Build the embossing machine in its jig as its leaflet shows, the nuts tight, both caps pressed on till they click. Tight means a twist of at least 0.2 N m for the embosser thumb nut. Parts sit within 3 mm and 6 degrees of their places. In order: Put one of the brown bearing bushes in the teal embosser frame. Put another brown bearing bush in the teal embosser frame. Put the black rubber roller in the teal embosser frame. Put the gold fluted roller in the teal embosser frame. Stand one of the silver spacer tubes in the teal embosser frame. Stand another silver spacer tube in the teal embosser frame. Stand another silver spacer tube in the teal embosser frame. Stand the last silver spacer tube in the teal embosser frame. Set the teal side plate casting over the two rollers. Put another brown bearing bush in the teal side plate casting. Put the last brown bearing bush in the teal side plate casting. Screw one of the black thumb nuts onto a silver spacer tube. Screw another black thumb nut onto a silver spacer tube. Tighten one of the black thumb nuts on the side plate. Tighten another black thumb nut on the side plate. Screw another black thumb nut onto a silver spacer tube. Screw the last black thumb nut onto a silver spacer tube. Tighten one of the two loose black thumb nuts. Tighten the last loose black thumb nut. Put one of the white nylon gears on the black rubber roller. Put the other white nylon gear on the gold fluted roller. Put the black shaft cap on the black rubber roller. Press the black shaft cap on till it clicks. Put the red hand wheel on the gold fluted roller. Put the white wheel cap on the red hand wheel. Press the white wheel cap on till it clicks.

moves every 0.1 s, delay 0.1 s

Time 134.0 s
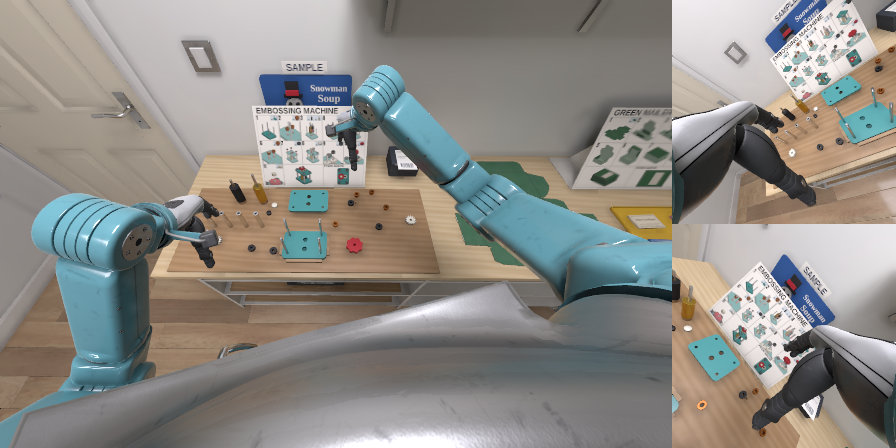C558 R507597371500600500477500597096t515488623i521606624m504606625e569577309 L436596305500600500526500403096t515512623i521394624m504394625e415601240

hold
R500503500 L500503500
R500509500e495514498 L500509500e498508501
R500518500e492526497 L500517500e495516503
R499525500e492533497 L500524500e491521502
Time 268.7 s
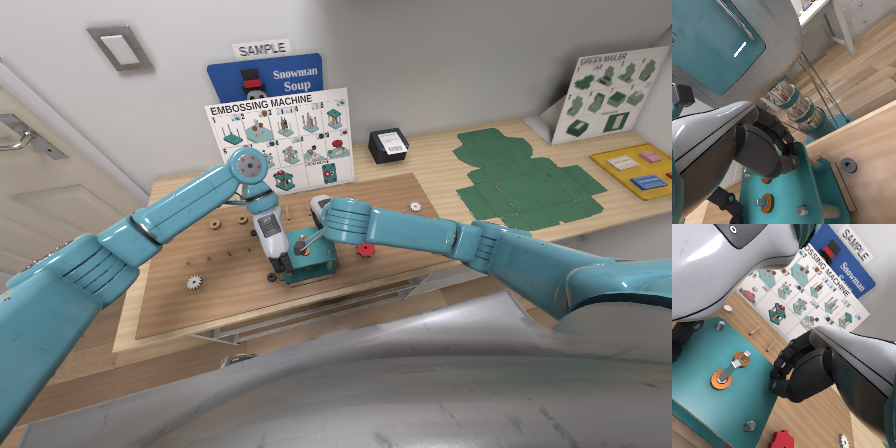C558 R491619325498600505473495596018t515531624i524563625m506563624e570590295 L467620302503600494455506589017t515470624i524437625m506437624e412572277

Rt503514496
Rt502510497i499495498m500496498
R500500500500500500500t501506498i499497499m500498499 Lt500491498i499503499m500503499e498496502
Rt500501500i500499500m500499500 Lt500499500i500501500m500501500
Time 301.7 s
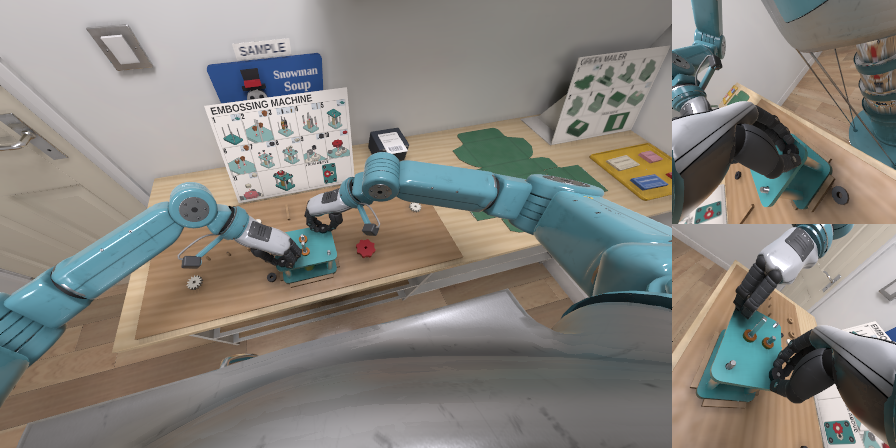C558 R491619325495600502402495521017t513531624i525563626m506562625e588571305 L467620302505600499400505503017t518470624i524438624m506438625e391576256

R500500498500494500500t499498499i500500499m502503500 L500500500500494500500t500501500i500498500m500498500
R500500499499494500500t500498499i500501499m501502499 L500500499500493500500t499501500i500497500m500498500
R500499499499494500500t500498500i500502500m500502500 L500499500500494500500t500501500i500497500m500498500
R501495503500496500500t501493500i500508500m500507499 L498494500500493500500t499508500i500492501m500492500
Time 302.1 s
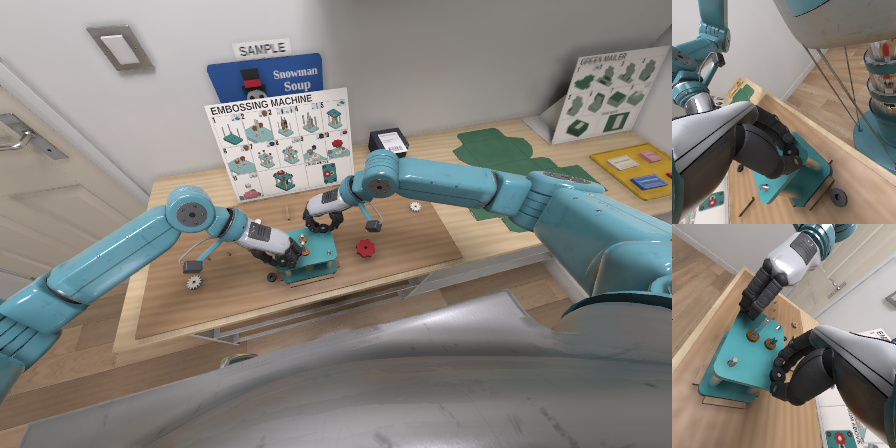C558 R491619325495600501401495513023t512528623i525565625m508566626e587570306 L467619302505600499400505495023t518473625i524434625m507435626e390576254

R504486508t502492501i499510500m499510499 L494486499500488500500t497510500i500492501m500491500
R509487521500502500500i499506500m499507500 L489484499500478500500t497507500i500495501m500493500
R515500536500505500500m499502500 L486489499500465500500t498502500i500498500
R519513548500508500500t501499500 L485496499500457500500
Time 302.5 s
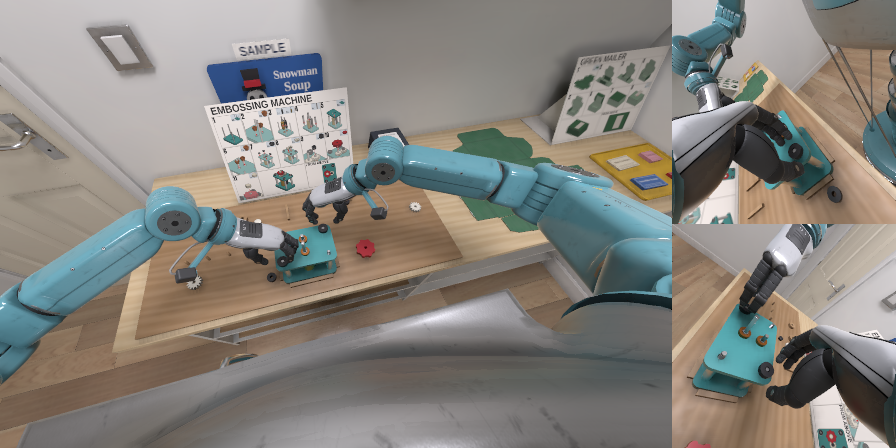C558 R494616334495600501401495514038t514520624i524573625m507574625e588567307 L463614302505600501407505464039t516481625i524427626m507426626e385575248

R521521552500509500500t501500500 L486500498500453500500
R520525552500509500500 L487502499500452500500
R520527551500509500500 L489504499500452500500
R519529547501509500500 L490507500500452500500
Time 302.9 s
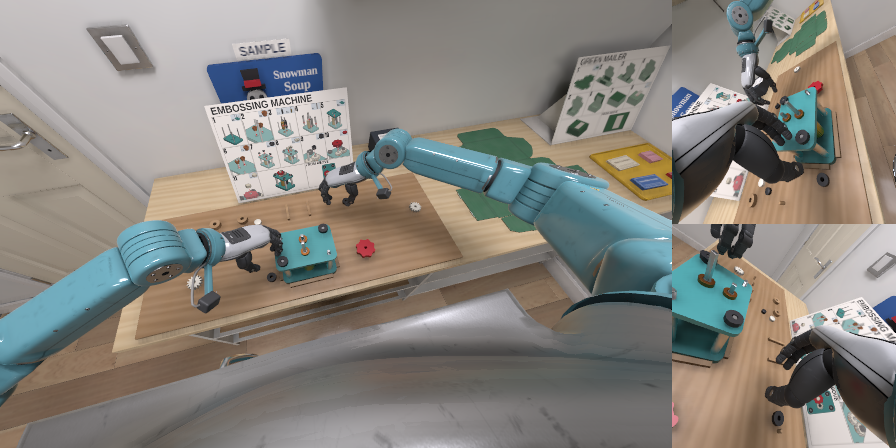C558 R503626355495600501404495527038t515520624i524573625m507574625e586568308 L458615301503600504449505414038t516480625i524427625m507426626e385581237

R516531541501508500500 L492510500501452500500
R512530530501506500500 L494516499500454501500
R507526517 L495523499500457501500
R503519507 L497533499500467501500
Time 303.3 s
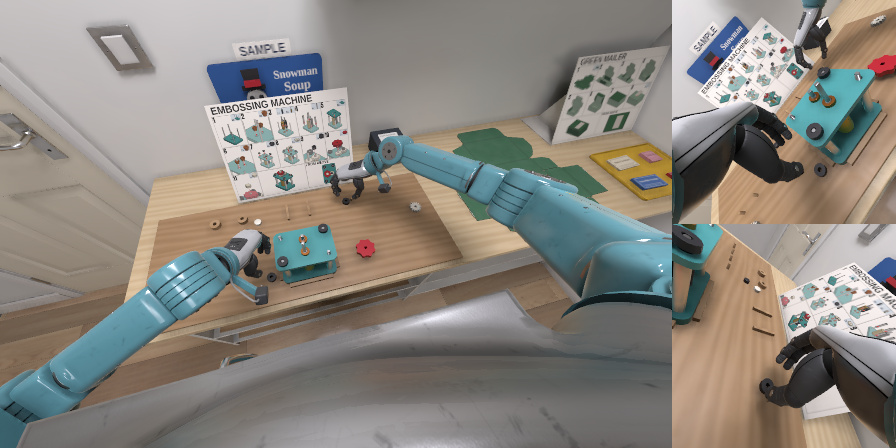C558 R508638368495600501406495535038t515520624i524573625m507574625e578573308 L455621301501600506512505401038t516480625i524427625m507426626e400594233

R501509503 L499544499500483501500
L499547499
L500538499
L500524499500500500500e500500495
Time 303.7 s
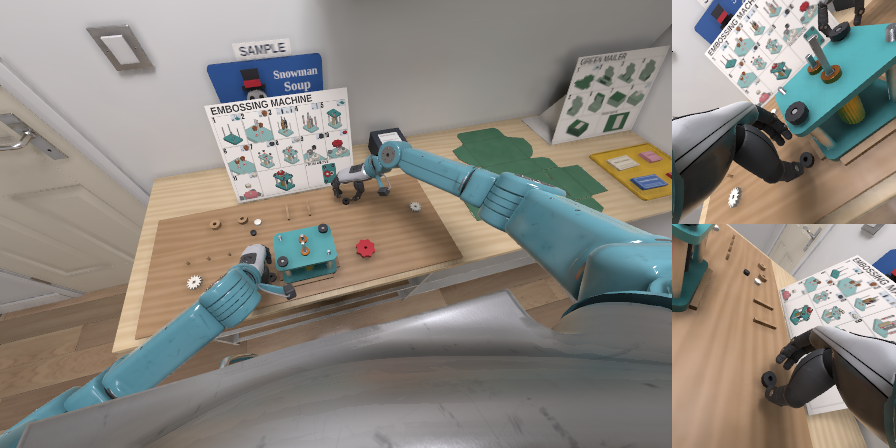C558 R508640368495600502406495535038t515520624i524573625m507574625e577573308 L454638301499600505526506404038t516480625i524427625m507426626e405599228

L501511499
L500503500
hold
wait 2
R499508500i499500500 L500507501t500497500i499501500m500501500
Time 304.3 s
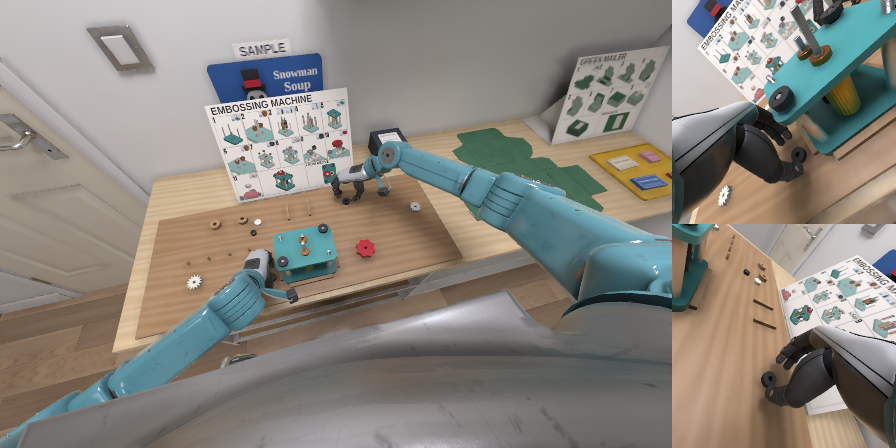C558 R508640368495600502406495535038t515520624i524573625m507574625e577573308 L455641301499600505527505404038t516480625i524427625m507426626e405599227

R498515500t501506499i499497499m500497499 L500514502t500492499i499504500m500504499
R498516499t500502500i500498500m500498500 L500516502t500497500i500502500m500502500
R499512500t500505500i500498500m500498500 L500512501t500493499i500504499m500504499
Rt501512498i499494499m500495499 L500507500t499502500i500499500m499500500
